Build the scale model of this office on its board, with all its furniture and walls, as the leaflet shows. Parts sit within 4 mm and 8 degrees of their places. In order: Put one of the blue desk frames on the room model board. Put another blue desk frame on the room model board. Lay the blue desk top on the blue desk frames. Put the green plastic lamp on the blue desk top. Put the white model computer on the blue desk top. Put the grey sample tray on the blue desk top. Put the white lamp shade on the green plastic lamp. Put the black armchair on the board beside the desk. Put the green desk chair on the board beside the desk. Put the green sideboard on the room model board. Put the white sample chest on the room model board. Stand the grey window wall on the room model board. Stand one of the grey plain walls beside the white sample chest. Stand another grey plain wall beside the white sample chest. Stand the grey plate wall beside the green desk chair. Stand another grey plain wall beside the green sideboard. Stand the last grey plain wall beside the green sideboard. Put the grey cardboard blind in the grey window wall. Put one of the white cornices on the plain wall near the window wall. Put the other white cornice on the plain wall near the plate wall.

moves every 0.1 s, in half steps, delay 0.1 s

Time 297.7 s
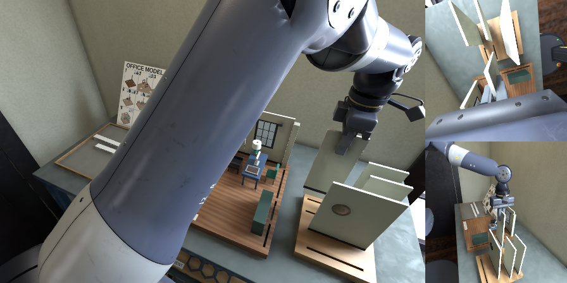C540 R571591355500600500459500409005e507500306

R424474530
R421486532
R419496532500500500500
R419500532
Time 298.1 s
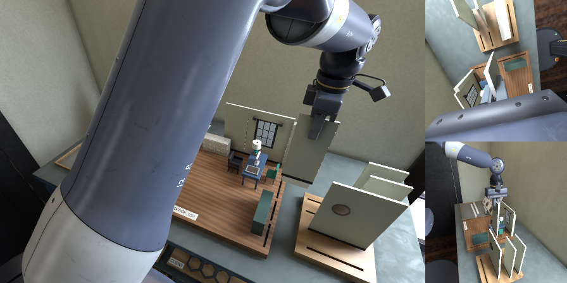C540 R554587362500600500459500409005e498495307

R419500532
R419498532
R419498532
R422496528
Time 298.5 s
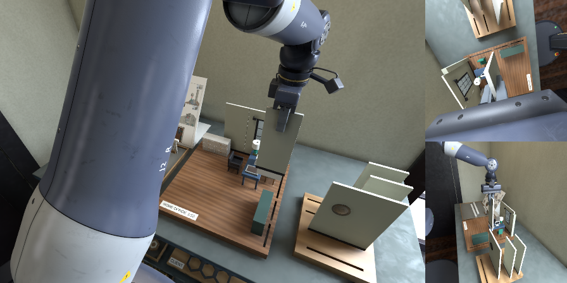C540 R536587370501600500459500409005e489492309

R424496526
R424500526
R424500528
R427502533
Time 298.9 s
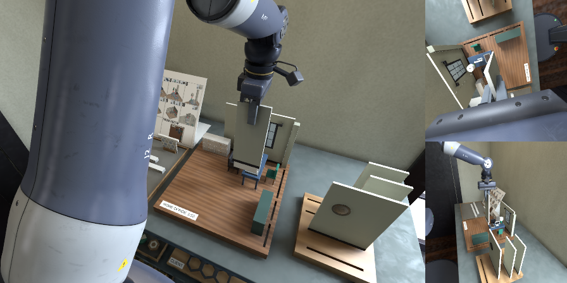C540 R517587378501600500459500409005e482490311

R431502539
R436502551
R443500562502500500500
R447500568504500498500
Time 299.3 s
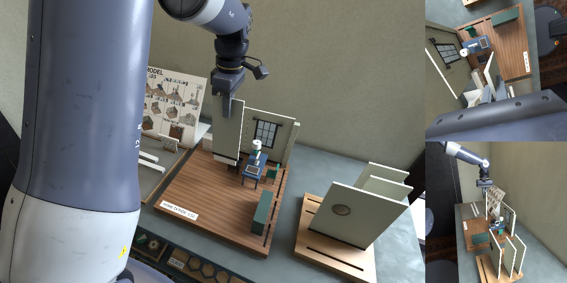C540 R504587388501600500459500409005e477493317

R447502566
R447504568
R451504571504500500500
R466502574506500498500
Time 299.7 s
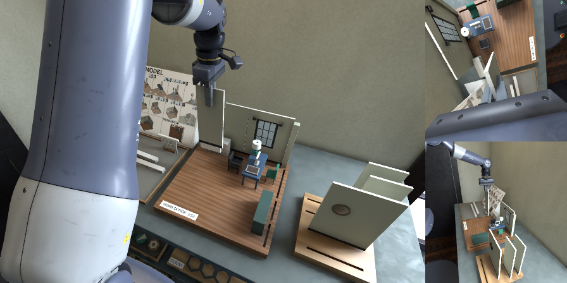C540 R493588403502600501459502409005e473500327

R486502575506500498500
R508502579506500498500
R526502578508500499500
R535510573506500498500
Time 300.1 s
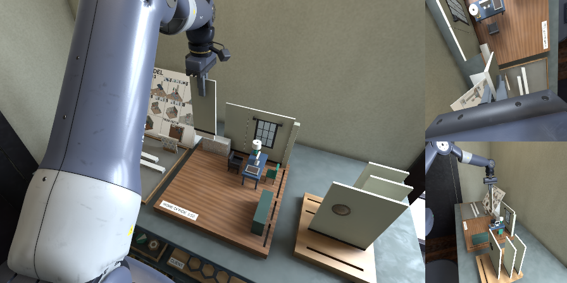C540 R492589423503600506458507409005e474512339

R535522565
R525546542498498500500
R515566517496500502500
R510566507494500504500
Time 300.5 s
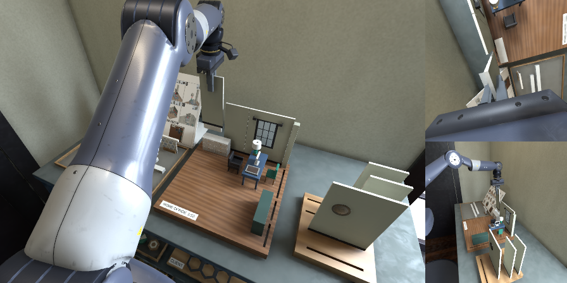C540 R497597433503600505459506409005e478529349

R508554503494500504500
R504542502494500502500
R500526500496500502500
R498512500
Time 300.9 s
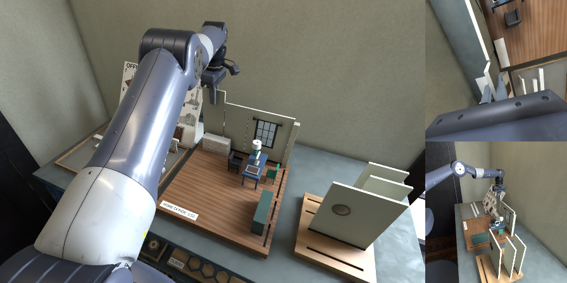C540 R499609434501600500459500409005e479540352

hold
hold
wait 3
R502498496
R504498496
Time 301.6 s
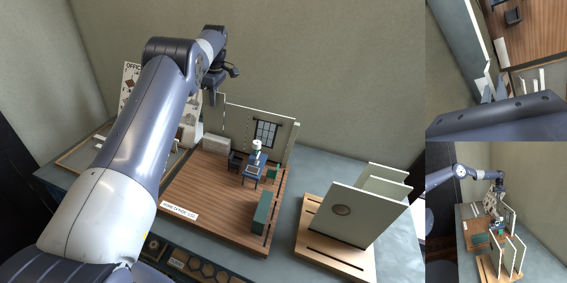C540 R499610434500600500459500409005e479540353

hold
hold
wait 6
R500500496
R498504494
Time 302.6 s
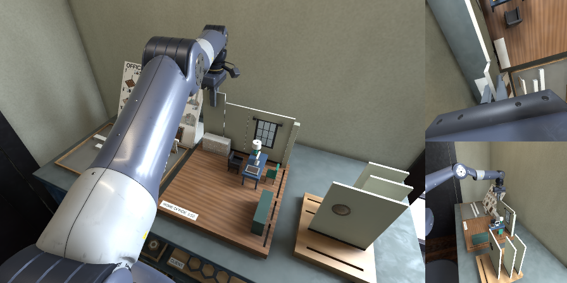C540 R499610434500600500459500409005e479540353

R500504494
R500504498
hold
hold
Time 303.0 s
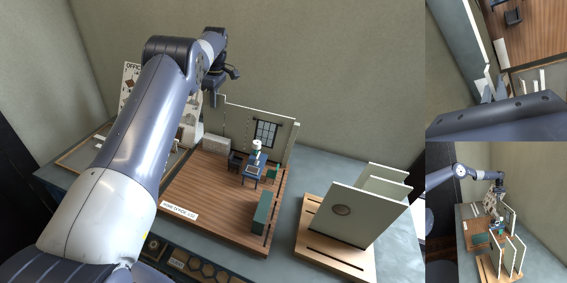C540 R499611434500600499459500409005e479540353

hold
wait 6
R502500496
hold
hold
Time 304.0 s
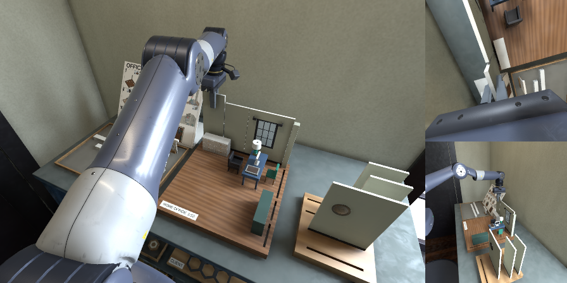C540 R499611434500600500459500409005e480540352

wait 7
R500498496
R500500496
R500502498
R500504498
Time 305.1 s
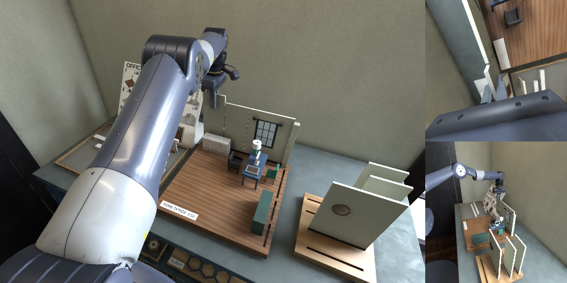C540 R499612434500600500459500409005e480540352

R500504496
R498506496
R498504494
R500504496
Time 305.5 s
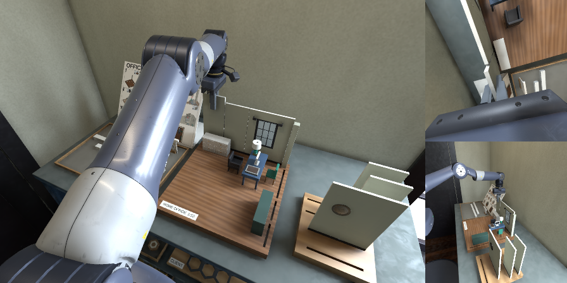C540 R499613434501600500459500409005e479539352

R500504496
hold
R500498496
hold
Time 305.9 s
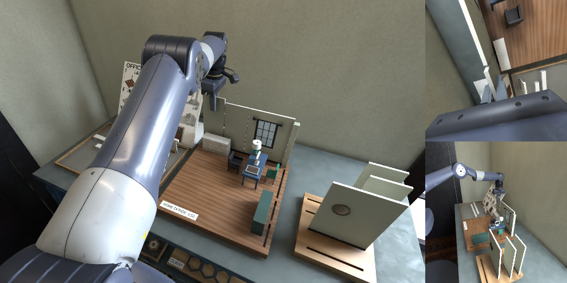C540 R499614434501600500459500409005e479540352

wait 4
R500498494
hold
R500498496
hold
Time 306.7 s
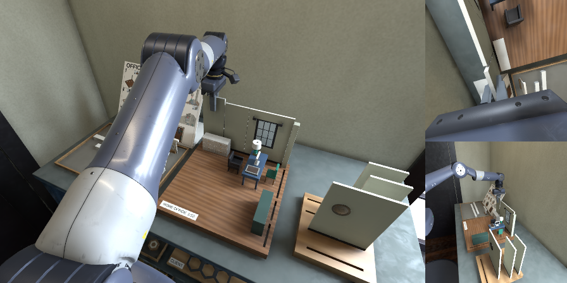C540 R499614433501600500459501409005e480539352

hold
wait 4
R500500496498500500500
R500504498
R498506498
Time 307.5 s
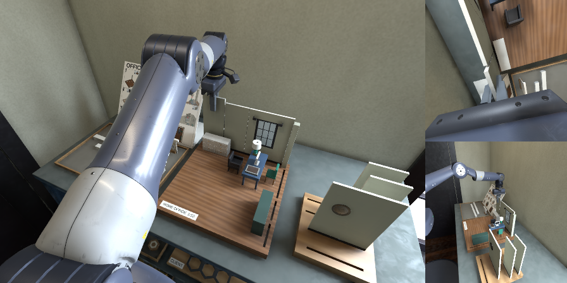C540 R499615434501600500459500409005e479540353

R498506496
R500506496
R500506496498500502500
R500506496
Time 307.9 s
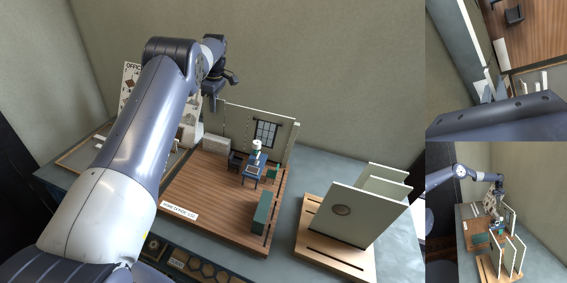C540 R499616434501600500459500409005e479541353

R500506496
R500504496
R500504496
hold
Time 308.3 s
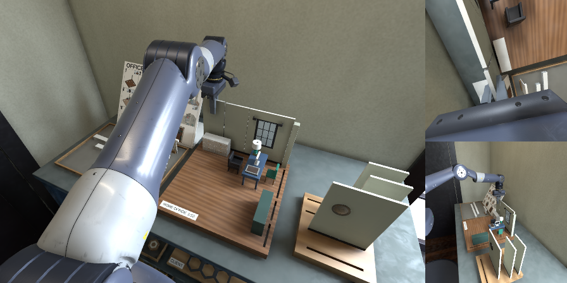C540 R499618434501600499459500409005e480542353

hold
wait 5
R500500496500500500521
R500498496
hold
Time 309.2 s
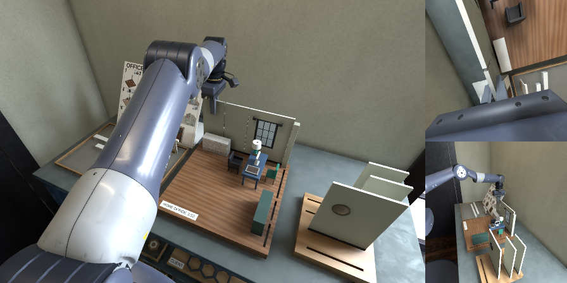C540 R499618434501600500459500409010e480542353

R500498498
hold
hold
hold
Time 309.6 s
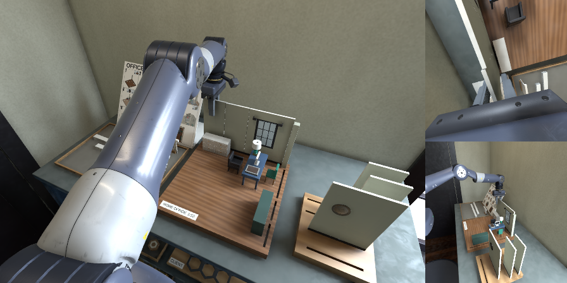C540 R499618434501600499459500409026e480542353

hold
R500482498
R500464498500500500504
R500442498
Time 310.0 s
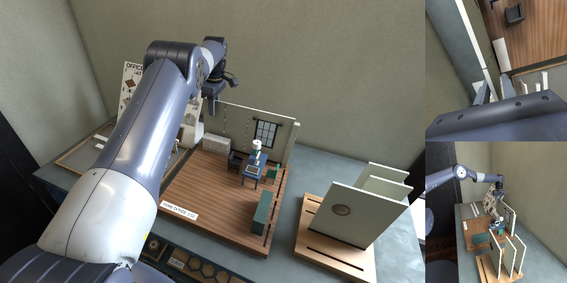C540 R499615434501600499459499409027e479541353

R501430492
R510430473
R524442448
R543460429
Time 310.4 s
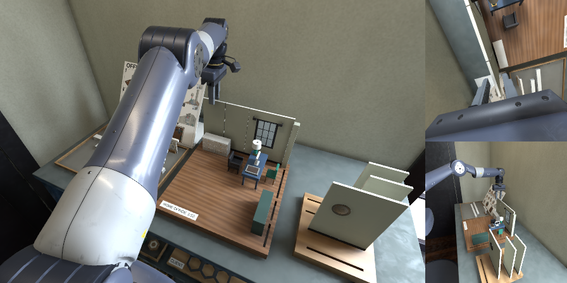C540 R500602430501600499459500409030e480528347

R560478420
R568490417
R570496419
R568500421
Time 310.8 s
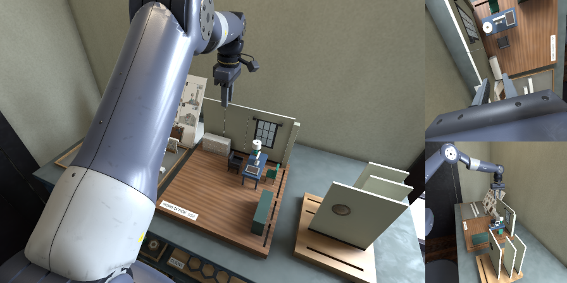C540 R513597413501600499459500409030e486513336

R566502421500500500500
R566500423
R566496423
R570494421500502500500
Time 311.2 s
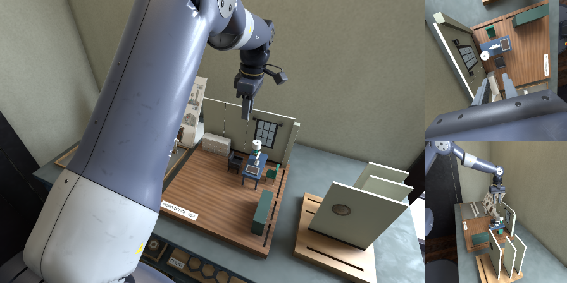C540 R530598394500600500459500409030e492505326

R570496421
R570498421
R570496421
R566496421
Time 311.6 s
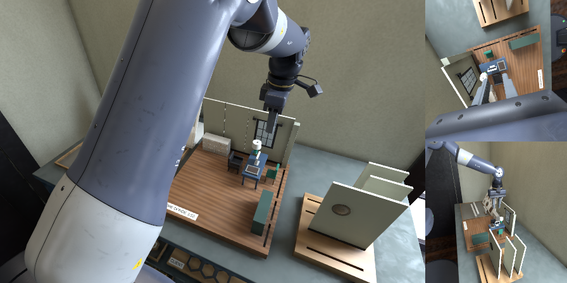C540 R543597378500600500458500409030e498501317

R566496419
R566498419
R564500423
R566500423
